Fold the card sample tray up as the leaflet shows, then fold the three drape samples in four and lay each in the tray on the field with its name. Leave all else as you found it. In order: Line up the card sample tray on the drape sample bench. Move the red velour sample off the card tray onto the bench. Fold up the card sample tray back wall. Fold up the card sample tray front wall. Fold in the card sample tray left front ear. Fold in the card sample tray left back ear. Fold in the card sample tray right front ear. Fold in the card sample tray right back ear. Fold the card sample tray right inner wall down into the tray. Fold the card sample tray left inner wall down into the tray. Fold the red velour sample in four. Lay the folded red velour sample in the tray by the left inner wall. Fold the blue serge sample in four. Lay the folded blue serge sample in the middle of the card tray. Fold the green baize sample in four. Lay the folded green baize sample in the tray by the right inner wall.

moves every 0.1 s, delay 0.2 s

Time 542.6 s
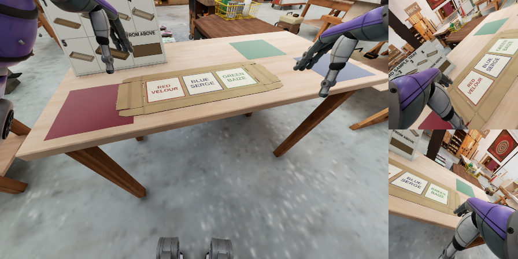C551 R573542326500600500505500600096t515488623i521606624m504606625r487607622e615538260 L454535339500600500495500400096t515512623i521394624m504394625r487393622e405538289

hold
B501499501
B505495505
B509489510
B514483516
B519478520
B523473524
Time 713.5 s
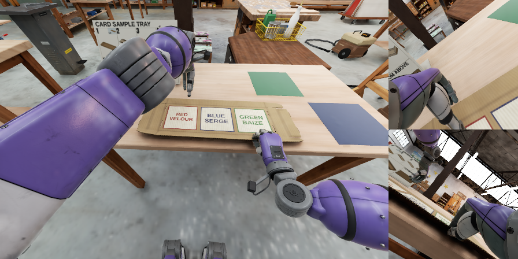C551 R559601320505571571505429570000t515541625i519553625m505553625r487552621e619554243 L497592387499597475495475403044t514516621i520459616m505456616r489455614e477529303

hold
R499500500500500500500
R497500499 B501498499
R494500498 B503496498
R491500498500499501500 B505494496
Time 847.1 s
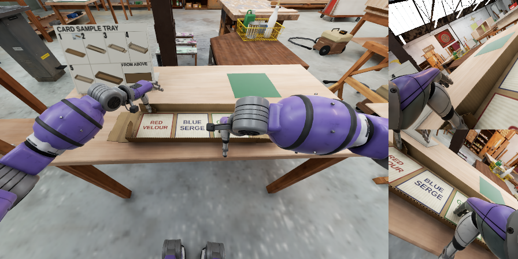C551 R528601319500599485505515599096t515489623i521604625m504607625r488605622e600548279 L456594371519591538460542419096t515511624i521396625m504395626r488395621e399569270

L471492481t500488501i500512500m500511500r500512500
L472485489t500489500i500510500m500511500r500512500
L479475496t500490500i500510500m500512500r500512500
L490471497499499500500t500490500i500511500m500512500r500511500
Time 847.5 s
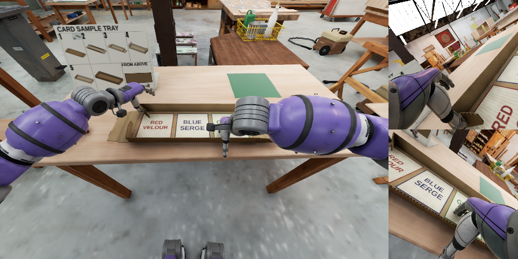C551 R528601319500599485506515599096t515489623i521604625m504607625r488605622e600548279 L446590364518590539460543419074t515498625i521410626m504408626r488409621e390563263

L503479488496497501500t500501500i500499500m500500499r500503500e493487498
L514494477493495502500t500492499i499503499m500502499r500503500
L518501471492493503500t500501500i500503500m500503500
Rm501510500 L519502468492493502500t500497500i500504500r500502500
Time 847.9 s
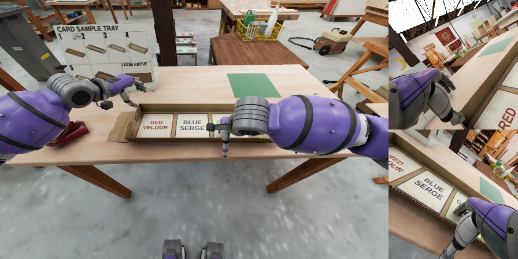C551 R528601319500599485506515599096t515489623i521604625m504607625r488605622e600548279 L445583360517592536462540416061t515492625i521416626m504416625r488418621e387558262

L519502468492493502500t500495500i500503500m500501500
L519502468492493503500t501482498i500508499m500503500
L520502468491493503500t500498500i500500499m500501500
L519502469491493503500i500498500
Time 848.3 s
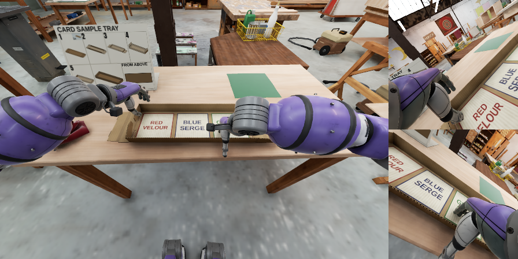C551 R528601319500599486506514599096t515489623i521604625m504607626r488605622e600548279 L452583346510596527470529409050t515486625i521421626m504419625r488420621e387559260

L520501469491493503500
Rm500510499 L519501471492493503500t500503500
L512500483
L505501494
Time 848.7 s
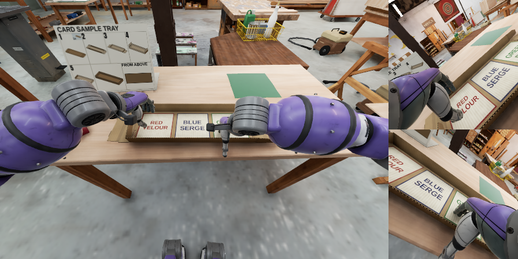C551 R528601319500599486506514599096t515489623i521604625m504606626r488605622e600548279 L461583331503599516480516403049t515485625i521421625m504421625r488420621e392564264

Rm500510498 L501501500499500500500
hold
Rm501510498
hold
hold
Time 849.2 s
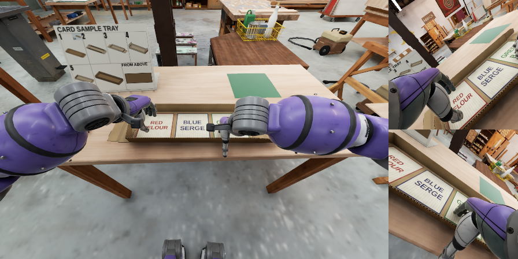C551 R528601319500599485505515599096t515489623i521604625m504607625r488605622e600548279 L462583329503599514481514403050t515486625i521421625m504421625r488420621e392564265

R502498499498499500500 L509503496498498500500
R502487498501498500500 L518504490498496500500
R502476500505497500500m500501500 L523504486498496501500
R503472499507497500500m500493501 L523504485498496501500
R512478500508495501500m500491501 L524504489498496500500e524512518
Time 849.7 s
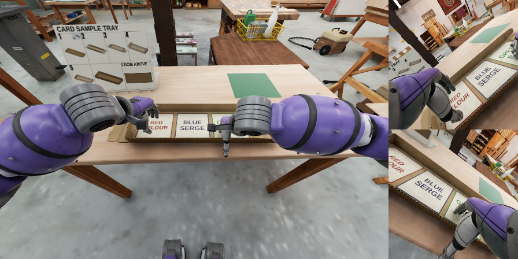C551 R528597318500599487504512599096t515489623i521604625m505616624r488605622e601546278 L467584325502599512485513402050t515486625i521421625m504421625r488420621e398568268

R522485501510493501500e527487474 L527505495499496500500e527512519
R530490502512491501500 L528506498499497500500
R533491502513490501500 L528505499500497500500
R533493500512490502500 L526505499500497500500
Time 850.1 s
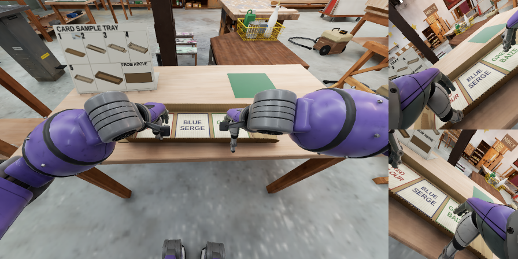C551 R533590318500600499497501600096t515489624i521604625m505607625r488605622e607543273 L475586322501599511490511401050t515486625i521421625m504421625r488420621e406572274

R533493501512491502500 L526505498500497500500
R533495504512490503500 L527506498500497500500
R532497506511489503500 L527507498500497500500
R532498507511489504500 L523508499500497501500
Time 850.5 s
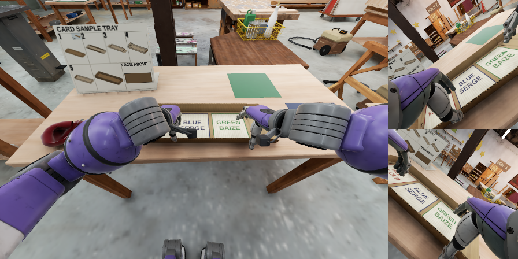C551 R548586320497598519482481596096t515489624i521604625m505607625r488605622e622537248 L488588321501599510494510401050t515486625i521421625m504421625r488420621e421578280

R532499508511489504500 L518508499
R532499508511489504500 L511510499500499500500
R529500507510490503500 L506513499e501503498
R518508504506494502500 L503514500
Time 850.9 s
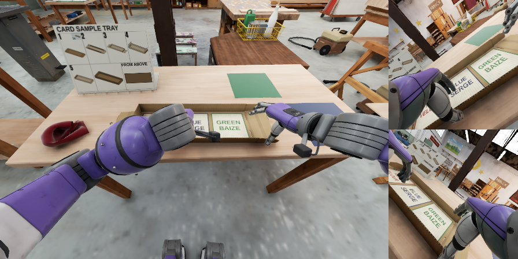C551 R561585323488594533468465588096t515489624i521604625m505607625r488605622e626531231 L497591320500599510498510401050t515486625i521421625m504421625r488420621e429580282

R507517501 L503514500
R500522500500500501500 L503513500
R500522500 L503512500
R500514500 L502508500
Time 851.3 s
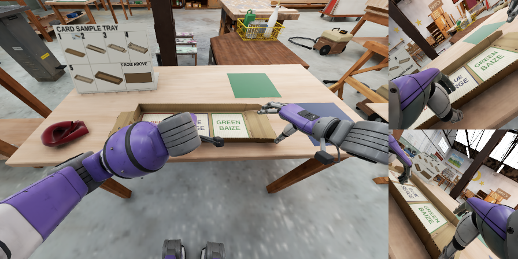C551 R568589325483591538463458583096t515489624i521604625m505607625r488605622e626531229 L498597320500599510498510401050t515486625i521421625m504421625r488420621e429582280

R500505500m499499500
Rm499498500
hold
hold
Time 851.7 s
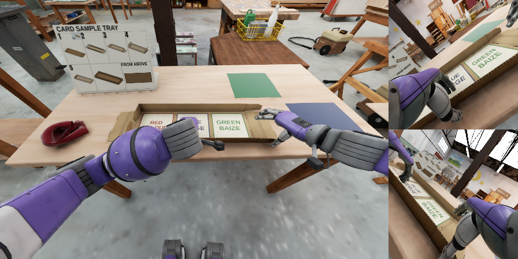C551 R567594325483591538463458583096t515489624i521604625m504606625r488605622e626532230 L499599320500599510498510401050t515486625i521421625m504421625r488420621e429582280

hold
L500499499
hold
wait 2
Lt500495500i500505500m500505500r500505500
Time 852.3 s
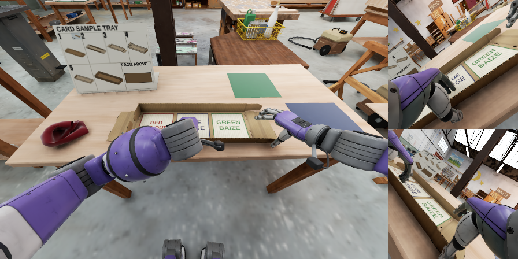C551 R567593325483591538463458583096t515489624i521604625m504605625r488605622e626532230 L499599320500599510498510401050t515486625i521421625m504421625r488420621e429582280

hold
Lt500495500i500505500m500505500r500505500
Lt500495500i500505500m500505500r500505500
Lt500496500i500505500m500505500r500505500
Lt500495500i500505500m500505500r500505500
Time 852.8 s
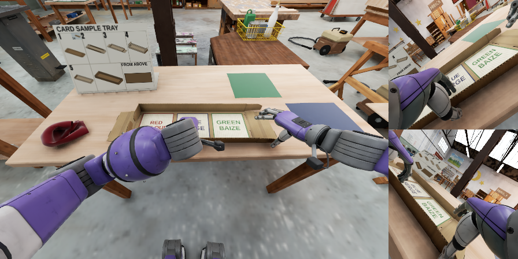C551 R567593325483591538463458583096t515489624i521604625m504605625r488605622e626532230 L499599320500599510498510401039t515481625i521427625m504426625r488426622e429582280

Lt500495500i500505500m500505500r500505500
Lt500495500i500505500m500505500r500505500
Lt500495500i500505500m500505500r500505500
Lt500495500i500505500m500505500r500505500
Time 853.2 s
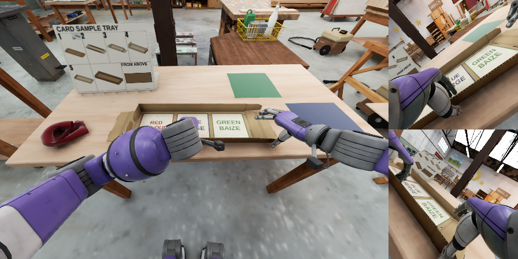C551 R567593325483591538463458583096t515489624i521604625m504605625r488605622e626532230 L499599320500599510498510401025t515474625i521434625m504434625r488433622e429582280

Lt500495500i500505500m500505500r500505500
Lt500495500i500505500m500505500r500505500
Lt500495500i500505500m500505500r500505500
Lt500495500i500505500m500505500r500505500
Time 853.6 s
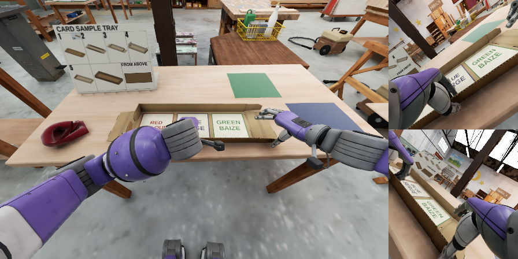C551 R567593325483591538463458583096t515489624i521604625m504605625r488605622e626532230 L499599320500599510498510401015t515469625i521439625m504439625r488439622e429582280

Lt500494500i500506500m500505500r500505500
Lt499494500i500506500m500505500r500505500
Lt499494500i500505500m500505500r500505500
Lt500493497i500504498m500502499r500506500
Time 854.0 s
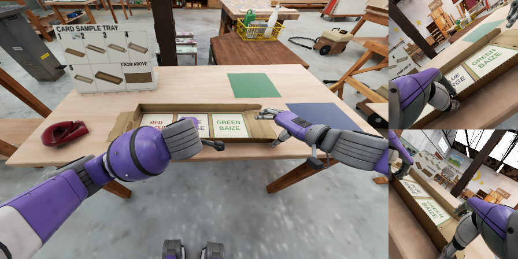C551 R567593325483591538463458583096t515489624i521604625m504605625r488605622e626532230 L499599320500599510498510401001t515462625i521446626m504446626r488446622e429582280

L500500500t502481492i499510495m501504497
Lt504470485i498516492m501507495r501505498
Lt504467483i498517491m501508495r501506497
Li500518492m500508496
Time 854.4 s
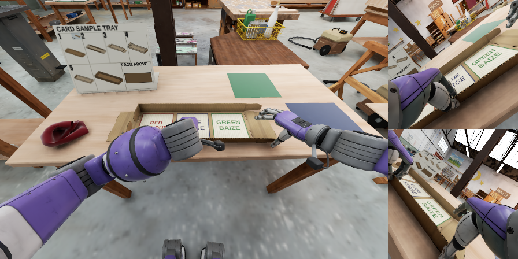C551 R567593325483591538463458583096t515489624i521604625m504605625r488605622e626532230 L499599320500599510498510401000t515461625i521448625m504447625r487448623e429582280

Lt504469484i501519491r501504498
hold
hold
R502500510
R504500520
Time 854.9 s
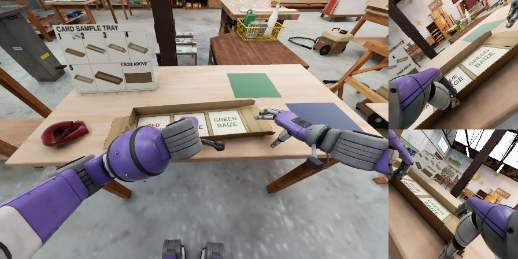C551 R567593325483591538463458583096t515489624i521604625m504605625r488605622e626532230 L499599320500599511498511401000t517460624i522447625m504449624r488450621e429582280

R502501526
R499501526
R493501524e495505523
R489500523
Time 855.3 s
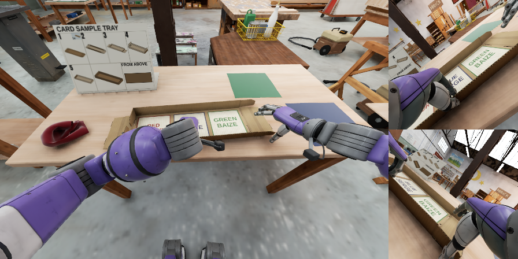C551 R568594333483591538463458583096t515489624i521604625m504605625r488605622e625535237 L499599320500599511498511401000t517460624i522447625m504449624r488451621e429582280

R485500520
R481501516 Lt501469484m501506497
R478499512
R476499508
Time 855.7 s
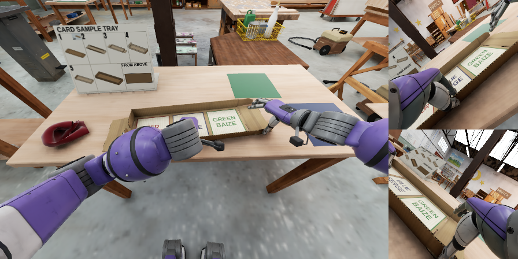C551 R563595342483591538463458583096t515489623i521604625m504605625r488605622e622538247 L499599320500599511498511401000t517460624i522447626m504449624r488451621e429583280

R475500504t500501500 Li497521490m500505498r499500500
R474501500
R475500495 Lt500470485m500504498r500501499
R476500490
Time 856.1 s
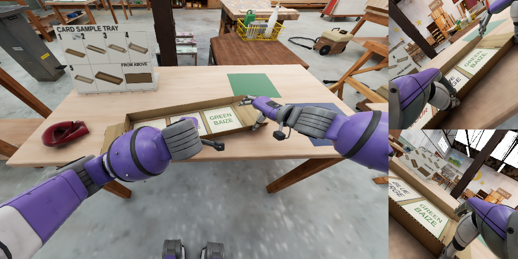C551 R553595345483591538463458583096t515489623i521604625m504605625r488605622e619542253 L499599320500599511498511401000t518459624i522446626m505449624r488453620e429583280

R480499485t500501500
R483500482e500503500
R491500488
R497500495t500499500
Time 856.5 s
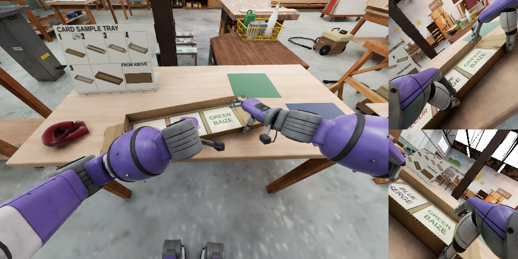C551 R544594340483591538463458583096t515490623i521604625m504605625r488605622e618545254 L499599320500599510498510401000t518459624i521446626m505449624r488453620e429583280

Lt499470484
hold
hold
hold
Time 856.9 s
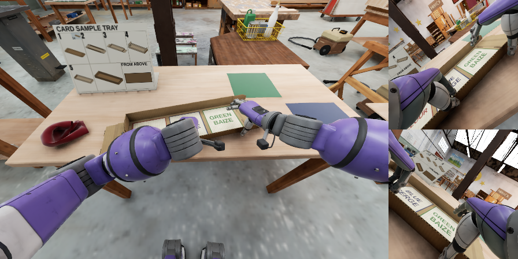C551 R542594338483591538463458583096t515489623i521604625m504605625r488605622e618545254 L499599320500599511498511401000t517459624i521446626m505449624r488453620e429582280

hold
Lt498470485m500504498
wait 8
Lt497470485i498522489m500503499r500502499
hold
hold
R505500490 L500500500500503500500
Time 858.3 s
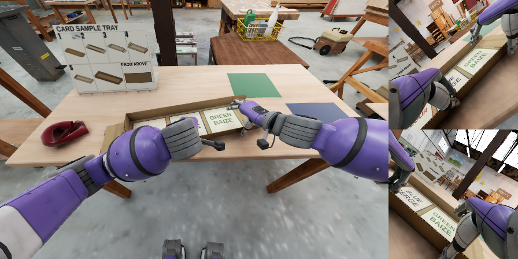C551 R542594338483591538463458583096t515489623i521604625m504605625r488605622e618545254 L499599320500599511498511401000t517459624i521446626m504449624r488453620e429582280

R510499480 L499500500500505500500
R512499475 L499500500500506500500
R511500476 L500500500500507500500
R512500477 L500500500500507500500
